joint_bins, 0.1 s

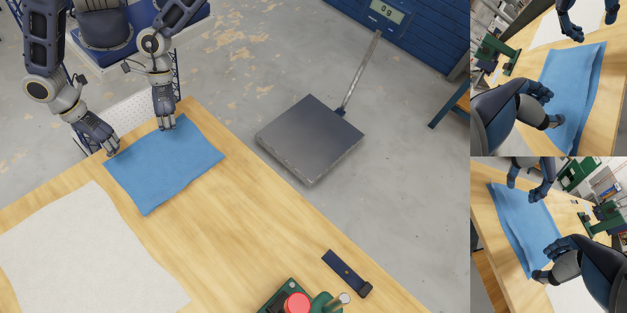R joints 24 37 -29 133 92 47 -153, 504 -343 980, -7 0 -100, 93 36 -7, 36, tips 13 15 105, 18 63 106, 3 64 105, -11 64 103. L joints 1 54 58 127 -116 48 109, 537 -183 980, -8 4 -100, -87 48 9, 37, tips 12 -14 104, 18 -64 105, 3 -64 105, -11 -64 102. Torso joints 655. Camera 1094 -492 1757, -36 41 -84, 68 73 6

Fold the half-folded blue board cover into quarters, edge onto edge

129 130 129 122 117 133 127 114 128 128 128 128 128 128 128 128 128 128 128 128 126 130 126 119 131 118 110 115 128 128 128 128 128 128 128 128 128 128 128 128 128
